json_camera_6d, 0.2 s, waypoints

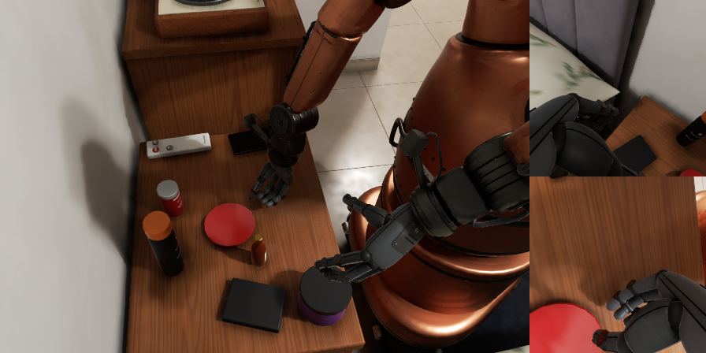R -15 43 902, -61 76 22, 51 16 85, 23, tips 12 21 104, 17 57 105, 3 57 105, -11 58 102. L 97 76 557, -61 -4 79, 40 -88 27, 81, tips 13 10 103, 18 -89 104, 3 -89 105, -11 -90 102. Camera 785, 0 -62 -78
{"right": {"position": [-0.015, 0.043, 0.902], "rotation": [-0.607, -0.630, 0.484, 0.508, 0.162, 0.846], "gripper": 0.023, "thumb": [0.012, 0.021, 0.104], "index": [0.017, 0.057, 0.105], "middle": [0.003, 0.057, 0.105], "ring": [-0.011, 0.058, 0.102]}, "left": {"position": [0.097, 0.076, 0.557], "rotation": [-0.684, -0.476, -0.552, 0.396, -0.879, 0.267], "gripper": 0.081, "thumb": [0.013, 0.010, 0.103], "index": [0.018, -0.089, 0.104], "middle": [0.003, -0.089, 0.105], "ring": [-0.011, -0.090, 0.102]}}

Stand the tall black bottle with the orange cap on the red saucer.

{"right": {"position": [-0.014, 0.015, 0.886], "rotation": [-0.603, -0.648, 0.465, 0.499, 0.148, 0.854], "gripper": 0.023, "thumb": [0.012, 0.021, 0.104], "index": [0.017, 0.057, 0.105], "middle": [0.003, 0.056, 0.105], "ring": [-0.011, 0.058, 0.102]}, "left": {"position": [0.071, 0.078, 0.573], "rotation": [-0.667, -0.503, -0.549, 0.404, -0.864, 0.301], "gripper": 0.076, "thumb": [0.013, 0.004, 0.105], "index": [0.018, -0.085, 0.105], "middle": [0.003, -0.086, 0.105], "ring": [-0.011, -0.086, 0.102]}}
